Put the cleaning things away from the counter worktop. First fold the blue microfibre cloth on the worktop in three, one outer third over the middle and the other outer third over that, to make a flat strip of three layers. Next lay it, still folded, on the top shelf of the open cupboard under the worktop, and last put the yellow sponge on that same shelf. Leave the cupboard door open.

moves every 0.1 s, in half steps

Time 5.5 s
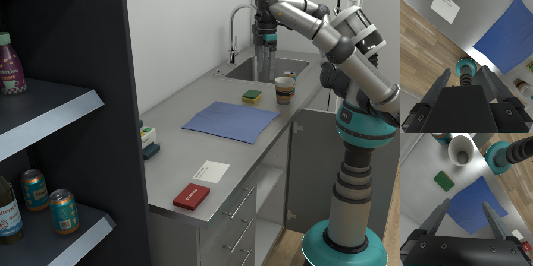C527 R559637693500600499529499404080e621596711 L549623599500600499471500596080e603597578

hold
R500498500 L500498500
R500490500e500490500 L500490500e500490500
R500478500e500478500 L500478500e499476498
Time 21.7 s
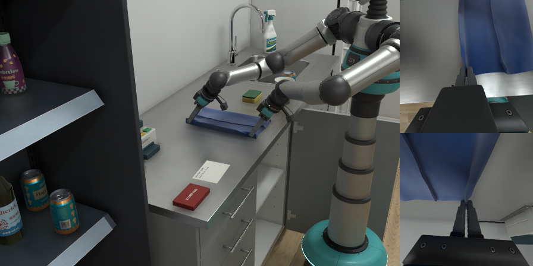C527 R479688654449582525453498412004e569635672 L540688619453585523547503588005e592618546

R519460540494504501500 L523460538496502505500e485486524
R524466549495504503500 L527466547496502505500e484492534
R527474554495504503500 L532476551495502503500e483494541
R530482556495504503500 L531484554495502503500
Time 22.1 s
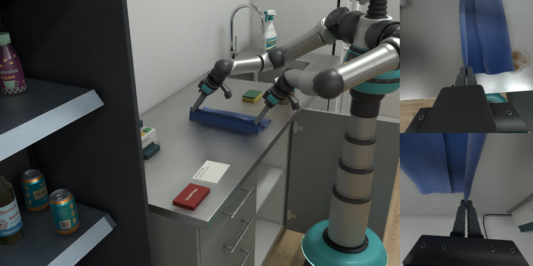C527 R485680664449583523451493413004e573634686 L545680629450584520548507587005e589615552

R530492556495504503500 L532492555496502505500
R531500558495504503500 L535500556496502505500
R530508556495504503500 L534510555495502503500
R528516556493504504500 L531518554495502503500
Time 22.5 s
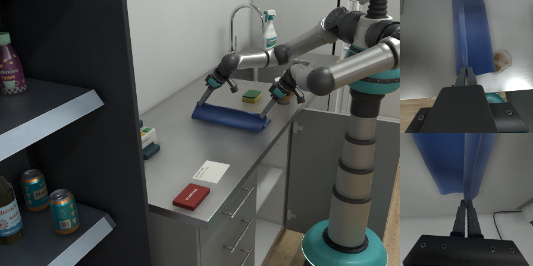C527 R492680676447583521449488415004e581634699 L553680641448584518549512586005e587618564

R524526549493504504500 L525526548494502506500
R522532541495504503500 L523534540494502506500
R516534530495504503500 L518534529496502505500e505516543
R511530521495504503500 L513530520
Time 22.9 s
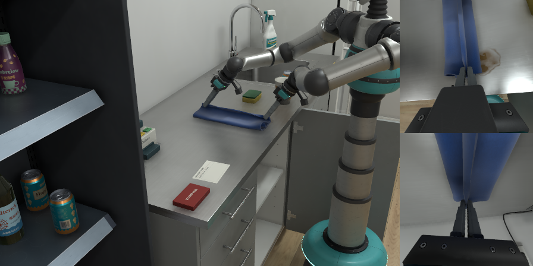C527 R497686685446582518447483417004e589635706 L557687651445582516550517585005e587622576

R507518512 L507518510498500501500
R500506504
L500500500
hold
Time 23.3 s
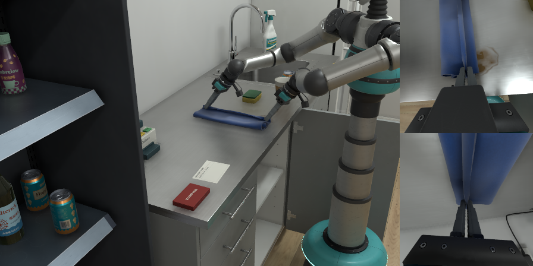C527 R497689686446582518446482418004e590635707 L558689652445582515550518585005e588623578

R501500502500500500510 L501500502500500500506
R503500505500500500507 L504500503
R504500507500500500514 L506500506500500500514
R505500509 L505500509
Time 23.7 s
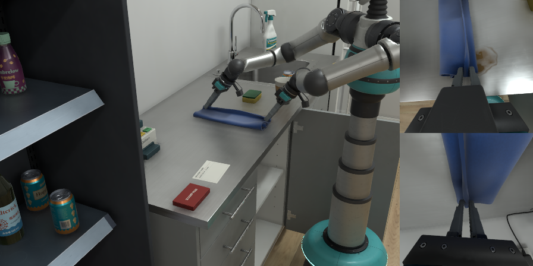C527 R498689687446582518446482418011e590635708 L559689653445582515550518585020e588624578

R505500509500500500523 L503500510500500500514
R506500508 L505500509
R506498508 L506496508
R505478509 L505476509
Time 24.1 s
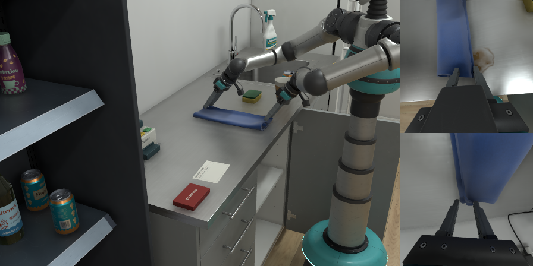C527 R499689689446582518446482418034e592634710 L560689654445582515550518585034e588624580

R504456507 L505456509
R503444505 L503446505
R502448504 L503450505
R501470502 L502470504
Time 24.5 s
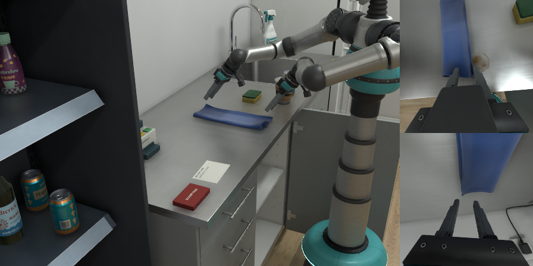C527 R500679691446582518446482418034e592629713 L561679656445582515550518585034e587620581

hold
R500500500
hold
R502500499 L498498496
R510500493501492497500 L498494476499502498500e495488473
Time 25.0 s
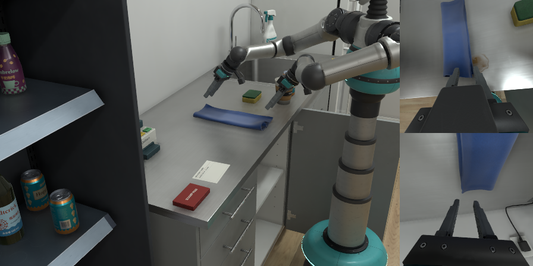C527 R500677691446582518446482418034e592629713 L561677656445582515550518585034e587619580

R519502485504484495504 L499490448501504497500e493484445
R528502476506476494500 L502488427504504498500e497486418
R534502470507472492506 L501484413505504497500e503482401
R539502470507470492500 L501482404504504495500e512476391
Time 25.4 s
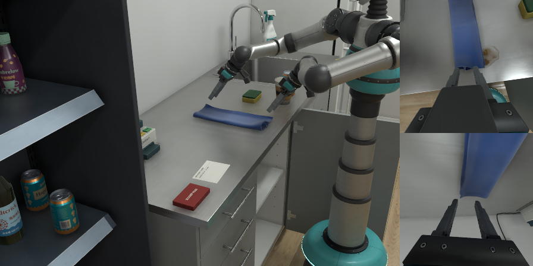C527 R505677687447584513457487411041e594626716 L561674644446582518552516584034e586615564

R539502470509468491503 L501482400503504496500e522474388
R540502469508466489500 L501482400503506496500e534472389
R539502468508466489503 L501480400504506495500e545466390
R539502468509468491500 L501480400504504495500
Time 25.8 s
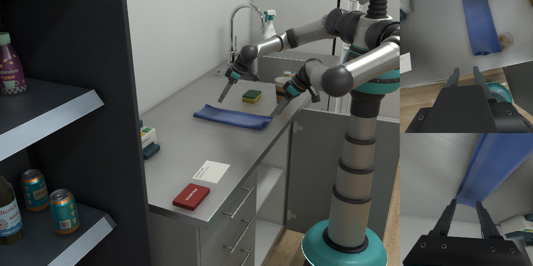C527 R514678680451587505480495402048e596622720 L561670622449583522556512582034e593609538

R540502469508468489503 L501482400504504495500
R541502471508468489500 L499482401503506496500
R540502469507468492503 L499482401503506496507
R542502468507468492500 L502482402505504497500
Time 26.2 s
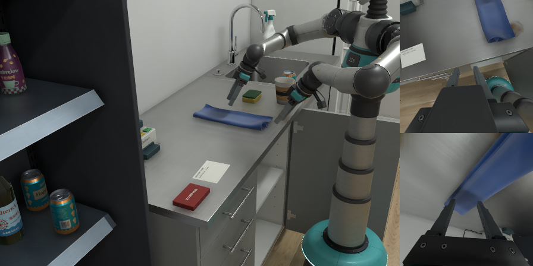C527 R524678673457590499508502400054e597619722 L561665596453584527560508579037e610602517

R540502469508468489504 L503482401506504499512e596464437
R540502469508466489500 L503484399504504500500e597470448
R540502469509466491500 L503486399504504500509e595476458
R539504472509468491500 L503486399504506500500e590484470
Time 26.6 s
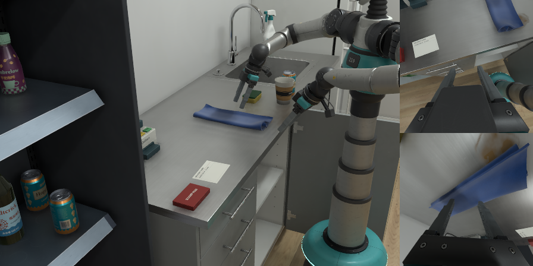C527 R533678666464593495533507406058e597618722 L562662574455583532563504578058e632595505

R539504470508468489500 L503484399504506500509
R536504469508468489500 L503486399504506500500
R534506470510468490503 L503488401504506500508
R534506470510468490500 L504488402504506500500
